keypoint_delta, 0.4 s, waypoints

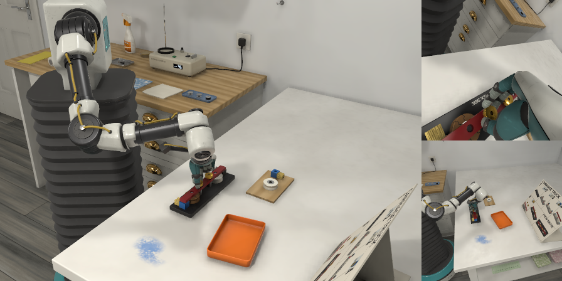R -36 764 1157, 0 100 1, 2 -1 100, 15, tips 14 30 124, 25 56 124, 6 63 126, -10 43 56, -22 42 51. Base. Camera 825, 0 47 88, 100 -1 0

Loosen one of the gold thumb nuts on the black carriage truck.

R504499499503500513498500484t499523492i496487494m499482492r500500500l501499501 B500500500
